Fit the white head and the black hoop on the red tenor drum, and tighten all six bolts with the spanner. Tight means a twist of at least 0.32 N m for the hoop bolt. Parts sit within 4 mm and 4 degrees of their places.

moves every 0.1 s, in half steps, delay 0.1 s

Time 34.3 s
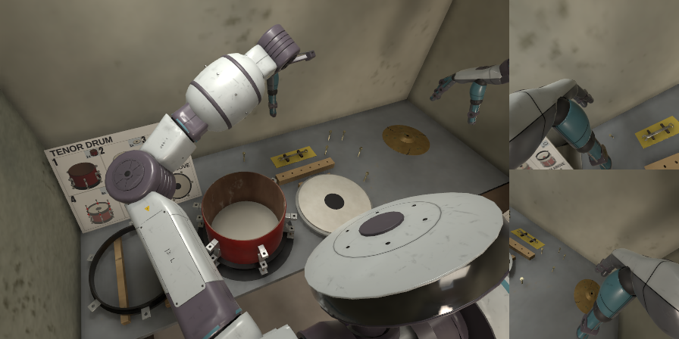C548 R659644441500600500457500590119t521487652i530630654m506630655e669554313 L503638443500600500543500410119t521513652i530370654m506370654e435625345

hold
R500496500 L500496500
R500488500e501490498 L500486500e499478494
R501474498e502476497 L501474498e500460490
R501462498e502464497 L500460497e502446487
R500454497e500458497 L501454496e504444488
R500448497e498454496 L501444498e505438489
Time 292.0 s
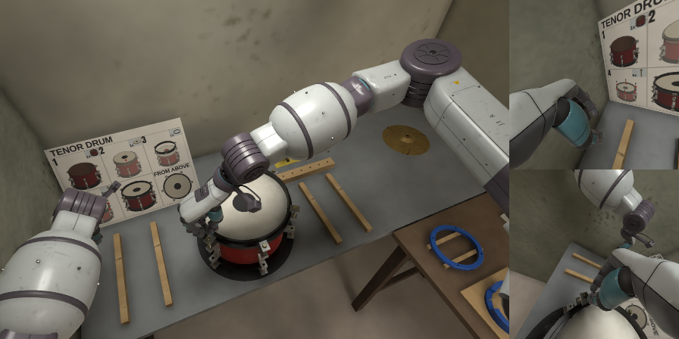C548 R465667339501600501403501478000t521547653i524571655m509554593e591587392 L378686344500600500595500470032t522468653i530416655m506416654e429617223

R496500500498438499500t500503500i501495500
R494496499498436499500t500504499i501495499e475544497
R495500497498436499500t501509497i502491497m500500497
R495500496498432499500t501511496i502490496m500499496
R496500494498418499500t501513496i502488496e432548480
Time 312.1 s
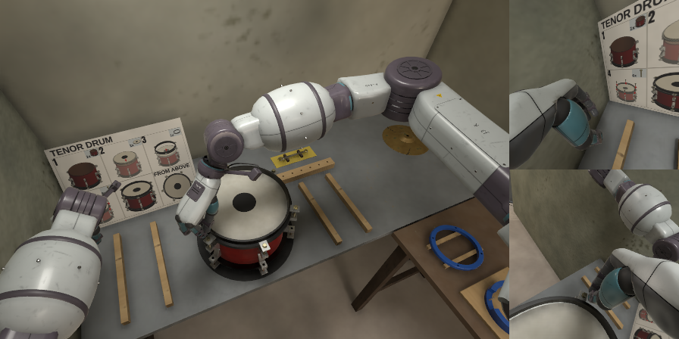C548 R463667339500600500439500421000t522549653i526564655m509553590e584598391 L378686344500600500595500470032t522468653i530416655m506416654e429617223

R495498491501394498500m500500496e399526457
R497500488502386496500m500500496e384518446
R498498486502382496500m500500496e381498438
R500498485502384496500m500500496e387478434
R502496490502416496500m500500496e422476450
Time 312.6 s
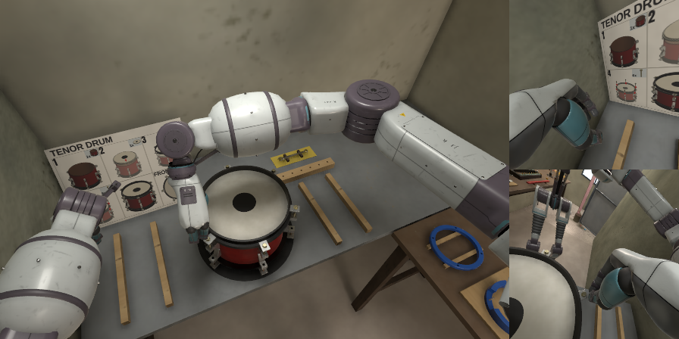C548 R463667337498600500529500404000t521550653i525564655m509554584e560605381 L378686344500600500595500470032t522468653i530416655m506416654e429617223

R503496495504460495500m500501497
hold
Rm500502499
R499498502
R498500499m500501499
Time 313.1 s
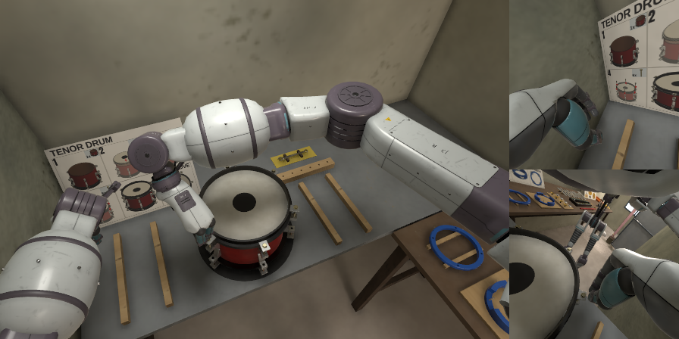C548 R463666335500600500563500422000t521550653i525564655m509555579e550602374 L378686344500600500595500470032t522468653i530416655m506416654e429617223

R502504501
R512518508
R518530513500502500500
R513534510500508500500
R502526505500526500500
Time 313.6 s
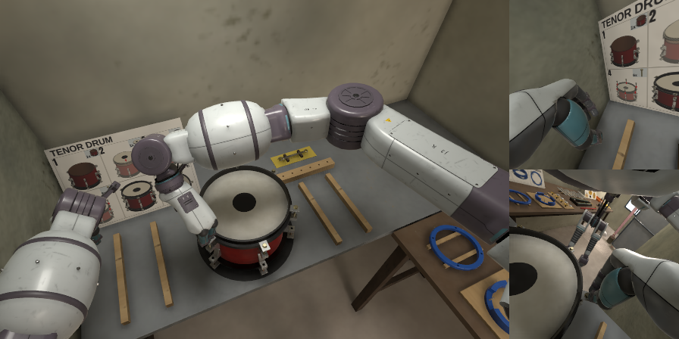C548 R465669336500600501562500422000t521550653i525564655m509556579e551603375 L378686344500600500595500470032t522468653i530416655m506416654e429617223

R497518501500564500500e551510533
R497518501499600502500e586506551
R498518504497618501500e610502558
R497516505497618501500e612494552
R498516504497608503500e603484544
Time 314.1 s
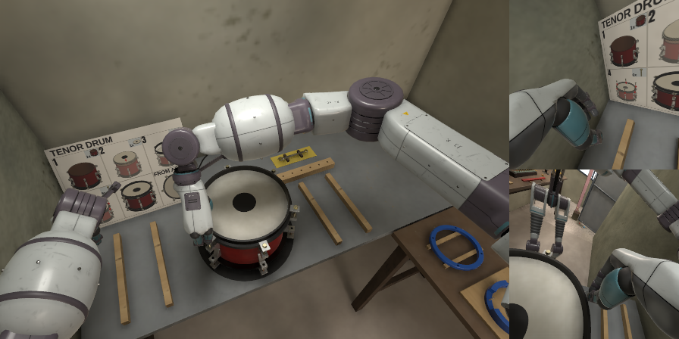C548 R465671337501600502504502400000t521550653i526564655m509556578e567604384 L378686344500600500595500470032t522468653i530416655m506416654e429617223

R498516504498598504500e586470533
R498516504496586503500e569460523
R500516504496570503500e547458513
R500516504498560504500e531454505
R499516502499558502500e518444499
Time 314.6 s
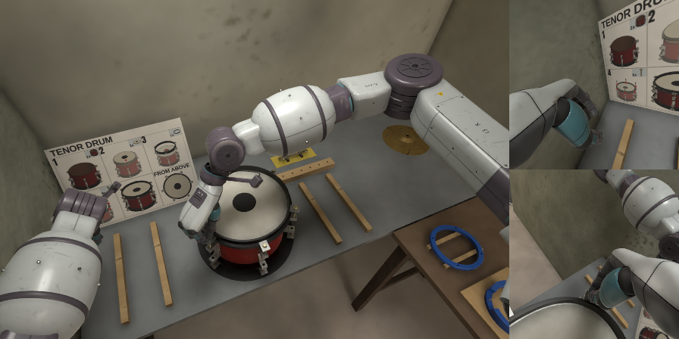C548 R465671337501600500429501430000t521550653i525564655m509556578e585593391 L378686344500600500595500470032t522468653i530416655m506416654e429618223

R499516502499556502500e511434494
R501516503499554502500e500446491
R501516503500552500500e503480497
R501518503500552500500e508524506
R499516502502552501500e504530506
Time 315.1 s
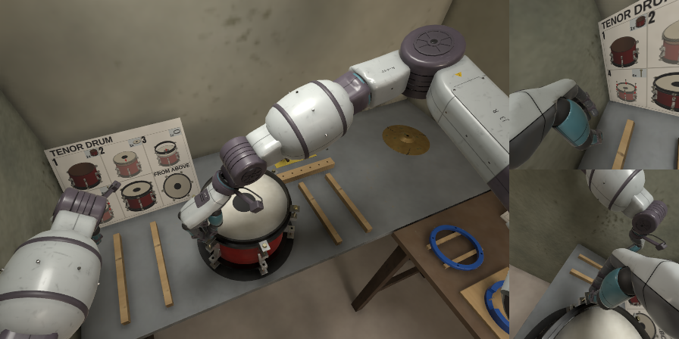C548 R465671337501600499404501472000t520551652i525565655m509556578e588580390 L378687344500600500595500470032t522468653i530416655m506416654e429618223

R501518503502558501500
R499516502502568501500t502510497
R499516502500574500500e468522494
R499516502500584500500e449518487
R501516503503596499500e423514475
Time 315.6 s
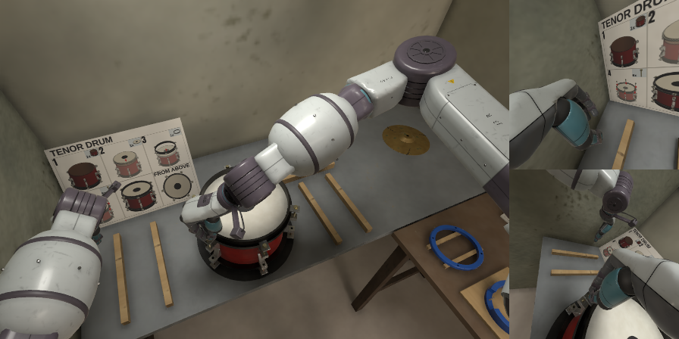C548 R465671338500600499402500521000t520551652i525565655m509556578e585585390 L378686344500600500595500470032t522468653i530416655m506416654e429617223

R502516501503608499500e402514463
R500516500503616499500e388518452
R500516500503620497500e382524445
R501516498503620495500t503509497i502488496e386518441
R499512497503602495500t503504499i501493498m500500501e404482440
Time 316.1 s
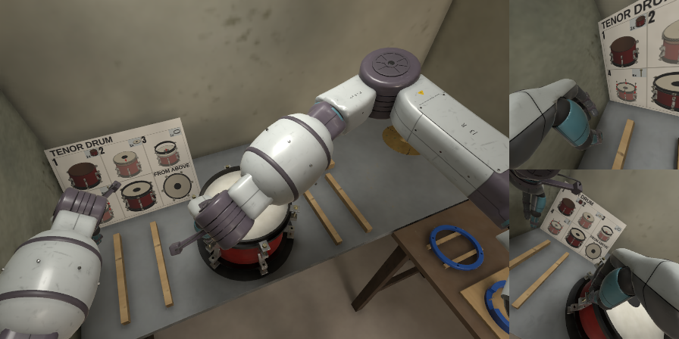C548 R465671338498600498458501591000t520551652i525565655m509556578e563588382 L378686344500600500595500470032t522468653i530416655m506416654e429617223

R498498499504558495500m500499504e442464458
R497488501503502497500m500499505
R501484503503442499500t502505499e536466517
R503484503502398501500i500494498m500500503e580464542
R505490503500380500500t501501499i500500499m500500504e605472553
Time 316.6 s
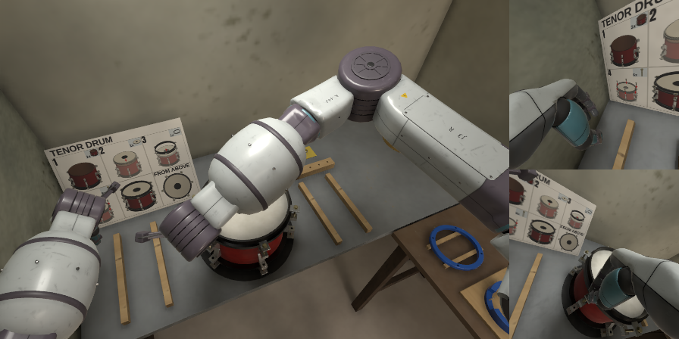C548 R465669338500600499496501600000t521549653i525565655m509555583e555582376 L377687344500600500595500470032t522468653i530416655m506416654e429617223

R503496504499380502500t501495500i498511501m500500507e612484552
R498498504499386502500t501492500i498514501m500500507
R497498503497392501500i499509500m500500506e599502539
R499498502497408503500t500495500
R498496504496422505500e559488516
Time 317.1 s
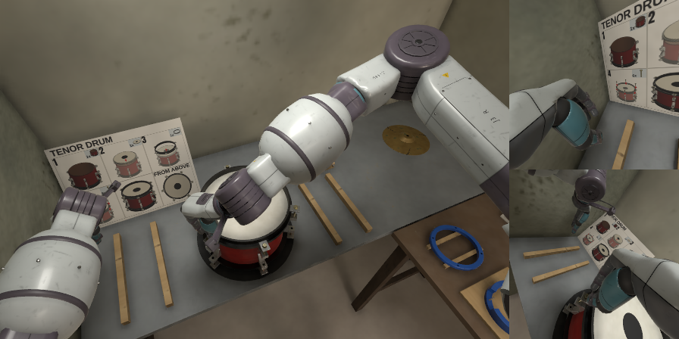C548 R465668339502600501412501548002t521543653i523576656m509554591e579578387 L378686344500600500595500470032t522468653i530416655m506416654e429617223

R499498502495430502500t500499500e537476506
R497496501496436500500t500504500i500497500e519466498
R496500500497442501500i500495500e506472496
R492494503497446501500t500504500
R496500500497448501500t500504500i501495500e509544513
